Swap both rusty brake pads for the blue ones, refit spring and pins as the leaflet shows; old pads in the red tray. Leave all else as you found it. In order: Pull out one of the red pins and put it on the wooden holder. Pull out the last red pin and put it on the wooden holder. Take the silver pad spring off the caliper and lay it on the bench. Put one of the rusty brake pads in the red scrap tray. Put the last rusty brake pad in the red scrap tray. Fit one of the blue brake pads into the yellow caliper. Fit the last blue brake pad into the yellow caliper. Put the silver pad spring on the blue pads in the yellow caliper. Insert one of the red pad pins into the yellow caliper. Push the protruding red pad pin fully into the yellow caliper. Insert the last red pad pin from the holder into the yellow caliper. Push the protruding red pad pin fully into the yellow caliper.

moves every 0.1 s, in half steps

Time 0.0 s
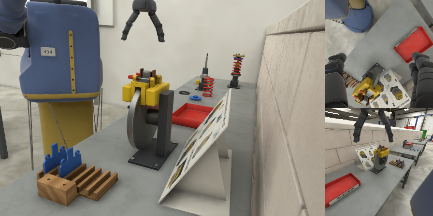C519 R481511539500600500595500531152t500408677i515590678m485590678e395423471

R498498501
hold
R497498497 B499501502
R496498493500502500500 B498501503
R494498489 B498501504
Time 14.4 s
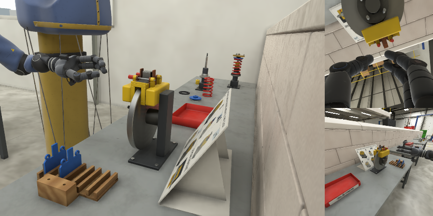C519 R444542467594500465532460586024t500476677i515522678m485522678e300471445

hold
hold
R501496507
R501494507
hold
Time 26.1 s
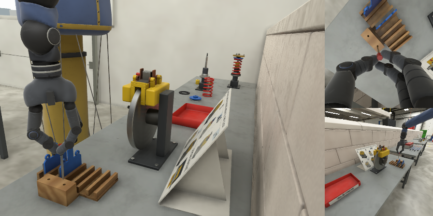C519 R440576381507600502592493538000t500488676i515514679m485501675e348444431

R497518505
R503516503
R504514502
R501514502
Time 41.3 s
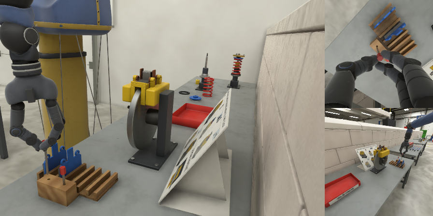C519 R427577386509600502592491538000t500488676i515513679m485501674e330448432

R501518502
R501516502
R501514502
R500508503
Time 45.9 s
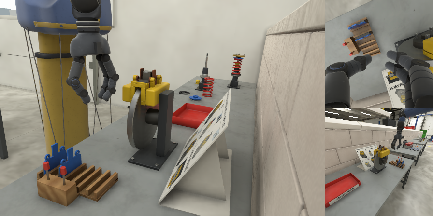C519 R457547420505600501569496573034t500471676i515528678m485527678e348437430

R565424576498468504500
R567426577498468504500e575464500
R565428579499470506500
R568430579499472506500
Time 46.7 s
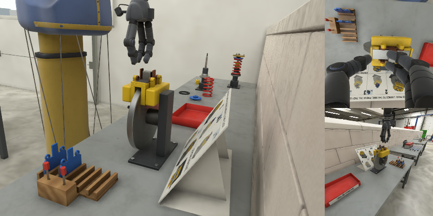C519 R484525451501600500539500592034t500471676i515528678m485527678e377421434

R551494562e572436524
R536500543e545458517
R516502523502500499500e523482509
Re507500502
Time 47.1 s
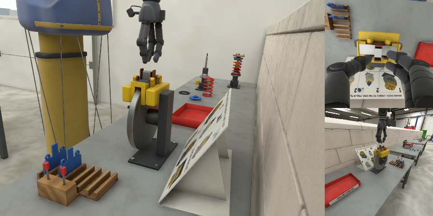C519 R491525458500600500537500593034t500471676i515528678m485527678e388410438

hold
hold
R498522504i500499500e508492504
R497546505e511496504
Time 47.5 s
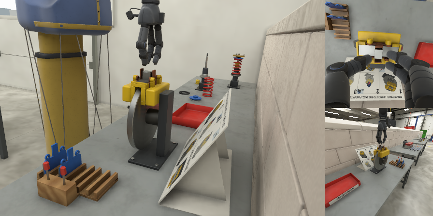C519 R490529458500600500537500593033t500471676i515527678m485527678e388410438

R498554504e508514501
R498546501
R498528501
hold
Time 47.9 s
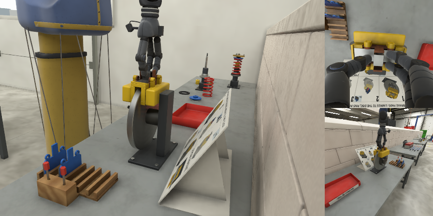C519 R490537458500600500537500593033t500471676i515527678m485527678e390413438

R498496504
hold
hold
hold
R500496503t500504500i500495500m500495500
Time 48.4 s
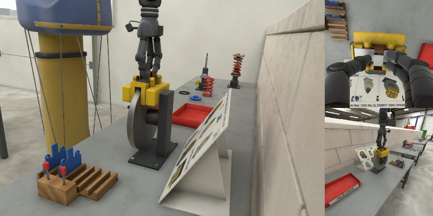C519 R490537458500600500537500593033t500471676i515526678m485527678e390413438

hold
R500494503t500504500i500495500m500495500
Rt500504500i500495500m500495500
Rt500504500i500495500m500495500
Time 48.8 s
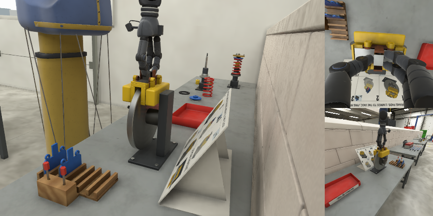C519 R490537458500600500537500593022t500476676i515521678m485521678e390412438

Rt500501500i500499500m500495500
Rt500503499i500497499m500498499
Rt500510496i500492497m500494497
Rt500516493i500487495m500489495
Rt500517493i500487495m500488495
Ri500487495m500488496
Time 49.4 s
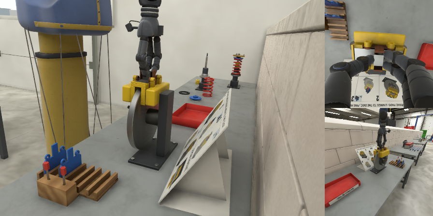C519 R490537458500600500537500593019t500478676i515519678m485519677e390413438

R500492503t500516494
R500480503
R500466503
R499448506e502466506
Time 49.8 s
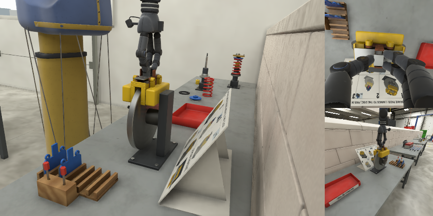C519 R490532457500600500537500593019t500478676i515519678m485519678e389411438

R498436507e500440510
R488434510e491442508
R470444514
R439470524
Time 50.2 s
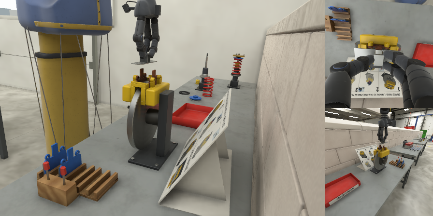C519 R486520460501600500537500593019t500478676i515519678m485519678e386400439

R414502535
R407534538501500502500e438522481
R414556537e449540482
R424574534e453558481
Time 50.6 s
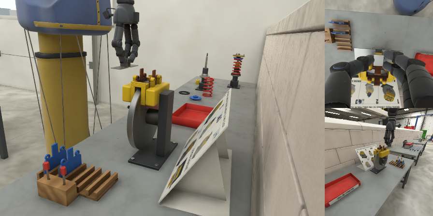C519 R467529467500600500537500593019t500478676i515519678m485519678e372403435

R432590531
R442602527
R451610522
R460614518e492568494
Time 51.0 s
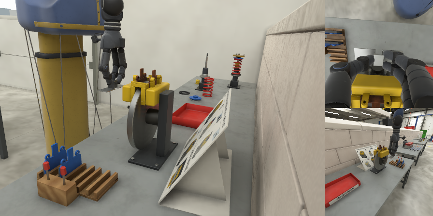C519 R454556472499600500537500593019t500478676i515519678m485519678e367421432

R469616516e496566495
R475618513e503568497
R481618511
R488618507
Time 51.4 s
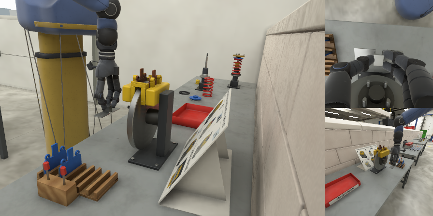C519 R450579474499600501537500593019t500478676i515519678m485519678e369432432

R491620505e519574507
R495610504e520566509
R497594503e516562510
R500568503e509548508
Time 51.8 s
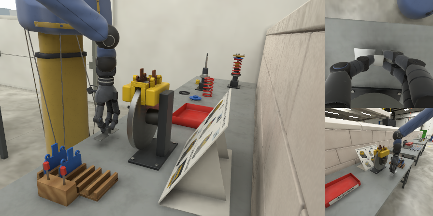C519 R449602474499600501537500593019t500478676i515519678m485519678e374446434

R500542500e508530506
R501526502
R501518502
R500512503
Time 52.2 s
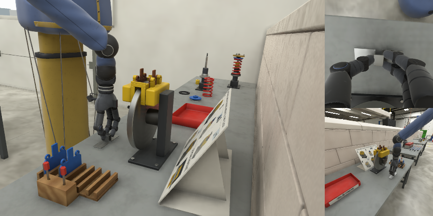C519 R449608474500600501537500593018t500478676i515519678m485519677e375452435

hold
hold
R500496503
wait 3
R500498503t500512496i500490497m500491497
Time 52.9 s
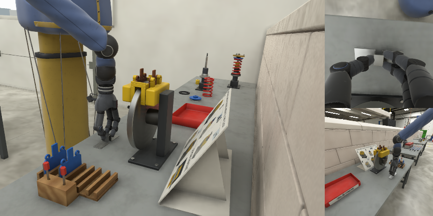C519 R449608474500600501537500593019t500478676i515519678m485519677e375452435

Rt500504499i500497499m500497499
Rt500499500i500501500m500501500
Rt500498500i500502500m500502500
Rt500497500i500503500m500503500
Rt500497500i500503500m500503500
Rm500503500
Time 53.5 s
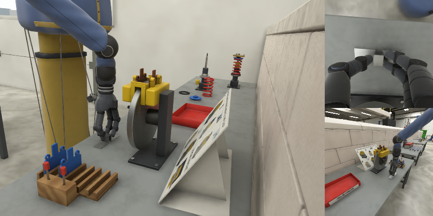C519 R449608474500600500537500593027t500474676i515523678m485523678e375452435

Ri500503500m500503500
R500492503t500499500i500503500m500503500
R500472503
R500448503498498501500
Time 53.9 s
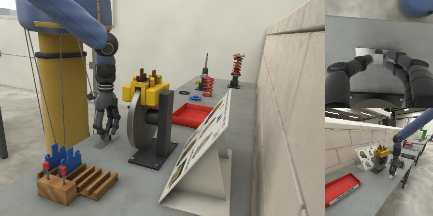C519 R449605474500600500537500593031t500473676i515526678m485526678e374451435

R498422504498486501500
R498404504498472501500t500499500e490434490
R500400503498456504500
R503406503497444505500
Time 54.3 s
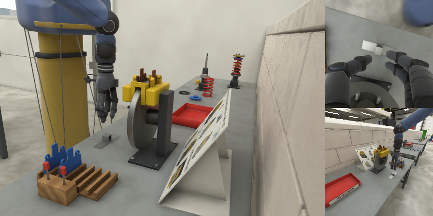C519 R449586474499600499513502599032t500472676i515526678m485526678e372438433

R503414503498440507500e493468498
R504420502498440507500e489472496
R506424501499440506500e506460501
R510424497498440507500
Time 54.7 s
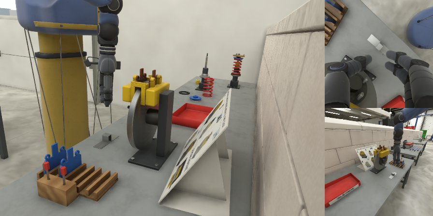C519 R450569474497600497469502595032t500472676i515526678m485526678e371429432

R512428498499440508500
R514430499499440508500
R517432499499440508500
R520432496502440509500e523448509
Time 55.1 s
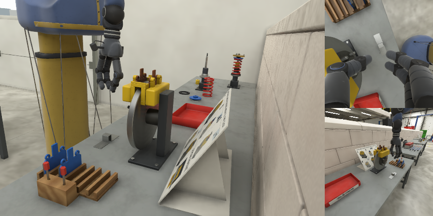C519 R453555472494600494431500572032t500472676i515526678m485526678e374418433

R522432495502440509500
R525432492502440509500
R528436493502440509500
R532436492502440509500e532446517
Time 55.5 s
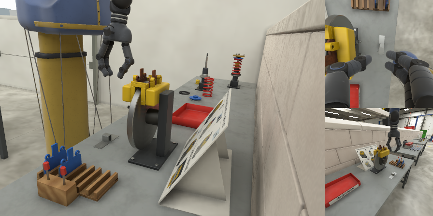C519 R459541470491599493406494535032t500472676i515526678m485526678e379407436

R537436488500440510500e540432524
R543436486502440509500e543438527
R551440484502442509500
R559444480503442510500
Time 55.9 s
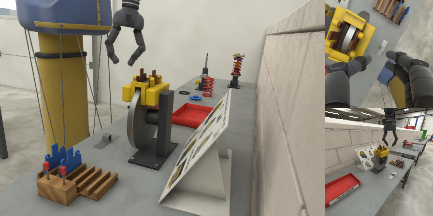C519 R470527465487599490402486486032t500472676i515526678m485526678e390392443

R569456474503448510500
R577470470504456507500
R568488475501474504500e556494524
R550500482e542502517
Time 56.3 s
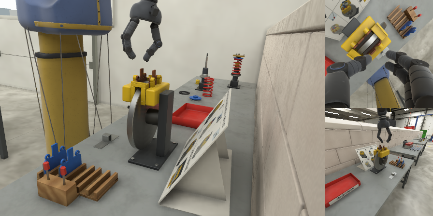C519 R483524460486598489408483465032t500472676i515526678m485526678e400389447

R526502491499498498500
hold
hold
hold
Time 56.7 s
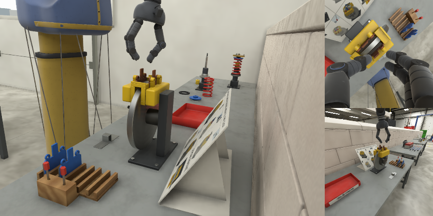C519 R485524459486598489408483465032t500472676i515526678m485526678e402389448

hold
hold
hold
R500498503
hold
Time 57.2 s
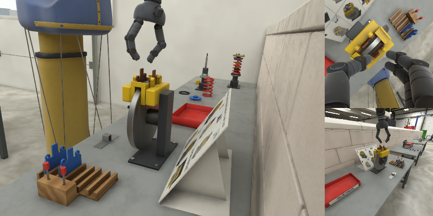C519 R485525459486598489408483465032t500472676i515526678m485526678e402389448

R498498504
hold
hold
R503522500t500508500i500492500m500492500
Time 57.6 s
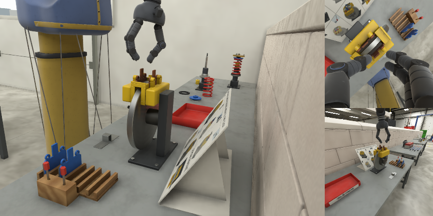C519 R485525459487598489408483465032t500472676i515526678m485526678e402389448

R503544497500502500500t500501500i500499500m500499500
R500554497t500506498i500494498m500495499
R500544500t500504500i500495500m500496500
R498526504t500503501i500496501
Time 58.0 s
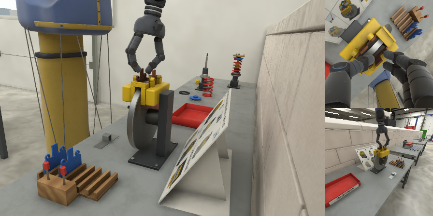C519 R486536458486598489408483466019t500479676i515519678m485520678e405396447

Rt500502501i500497501m500497501
Ri500499500m500500501
Rt500507498i500494498m500495499
Rt500503500i500498500m500497500
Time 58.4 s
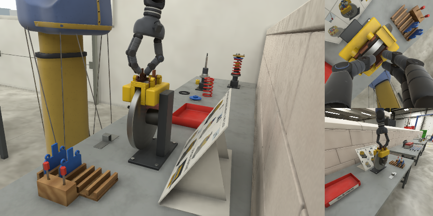C519 R485536458486598489408483466011t500483676i515516677m485517678e405397447

Rt500504499i500496499m500495499
Rt500502501i500497501m500496500
Rt500503501i500496500m500496500
Rt500503501i500496501m500496501
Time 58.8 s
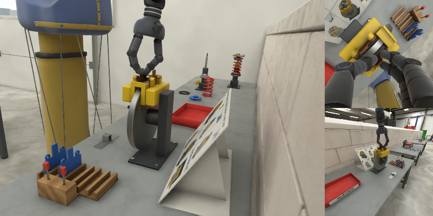C519 R486536458486598489408483466004t500486677i515512678m485512678e405397447

Rt500504500i500495500m500496500
Rt500505500i500495500m500495500
Rt500501499i500499499m500498499
Rt500508496i500494497m500493497
Rt500515492i500489495m500487494
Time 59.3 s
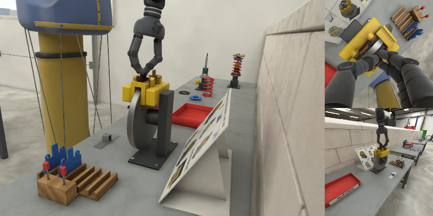C519 R486536458486598489408483466000t500490676i515507677m485509678e405397447

Rt500519491i500486494m500484493
Rt500516492
Rt500516492m500484492
R500494503m500483492
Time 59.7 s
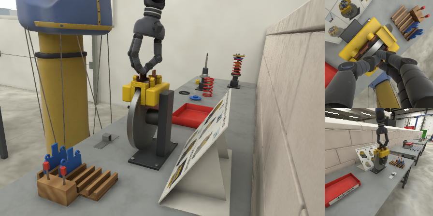C519 R486536458486598489408483466000t500492675i515503676m485508678e405397447

hold
hold
hold
hold
R499486506
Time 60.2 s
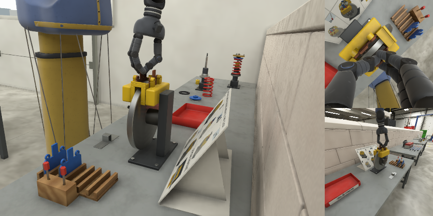C519 R486536458486598489408483466000t500492675i515503676m485508678e405397447

R499474506
R500454503
R500432503e492466506
R498418504e489454509
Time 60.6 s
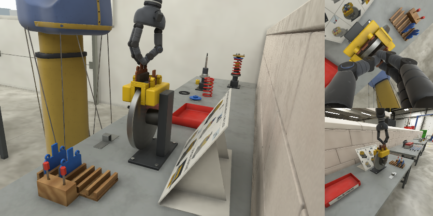C519 R486526458487598489408483466000t500492675i515503676m485508678e403392447

R501412507
R509420524
R524432551
R542454579e552470538
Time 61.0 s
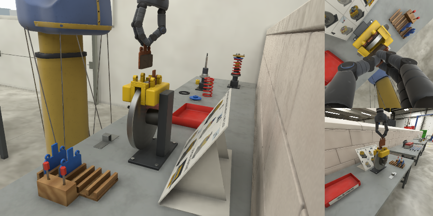C519 R489511465487599489407484466000t500492675i515503676m485508678e402382450

R553478599e576460557
R558496608497500500500e583476556
R558510608497502497500e578504544
R554524603498504494500e572524537
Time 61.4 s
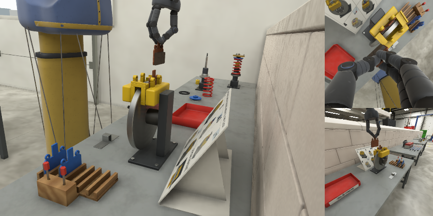C519 R501512487487598487407484467000t500492675i515503676m485508678e419377462

R555534597497504490500e568532535
R556540596495502488500e568536535
R555548595493502485500e568542535
R555554592492502481500e563542536
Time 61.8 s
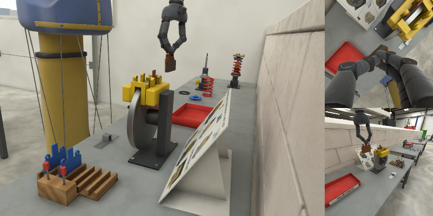C519 R513522506496598483405491470000t500492675i515502676m485508678e434384470

R552558584492502478500e555552529
R549558579491502476500e553562526
R550564576490502475500e558568532
R551570577487502472500e563564544
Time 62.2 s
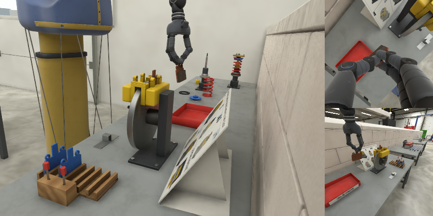C519 R525536523511596476404504471000t500492675i515502676m485508678e447395478

R551576577487500469500e565566553
R551578577486500467500e564570559
R551578574485500466500e565574566
R550580573485500466500i500490495m500482491e564580574
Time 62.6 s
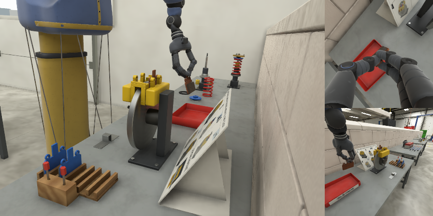C519 R537553538532589467407522470000t500492675i515502675m485508678e461409492

R549580571485498466500e563580585
R550580573485498466500
R550578573485498466500
R549574571484498469500
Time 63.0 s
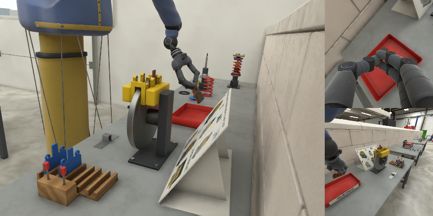C519 R550572555553574458415541466000t500492675i515502675m485508677e477432517

R547568570487498475500e535602586
R543556561492498481500e511608548
R531542544495498488500e494600515
R520526527e488578502
